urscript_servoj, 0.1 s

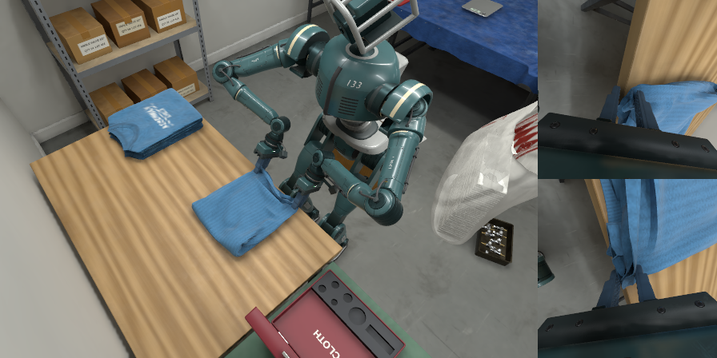R joints 67 40 -112 132 -159 83 16, 352 -129 810, 51 0 -86, 86 -2 51, 24. L joints 72 30 -117 128 -155 85 24, 351 90 808, 52 0 -85, 85 1 52, 24. Torso joints 398. Base. Camera 880 540 1871, -40 -46 -80, -76 65 0
servoj([1.1761, 0.7067, -1.9493, 2.2964, -2.7696, 1.4482, 0.2751]) # right
rq_move(199) # right
servoj([1.2637, 0.5151, -2.0354, 2.2365, -2.7032, 1.4871, 0.4178]) # left
rq_move(198) # left
set_torso([0.398])
set_base([0.000, 0.000, 0.0000])

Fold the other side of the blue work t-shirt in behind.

servoj([1.1760, 0.7048, -1.9491, 2.2957, -2.7614, 1.4500, 0.2728]) # right
rq_move(207) # right
servoj([1.2629, 0.5139, -2.0364, 2.2382, -2.6970, 1.4898, 0.4161]) # left
rq_move(208) # left
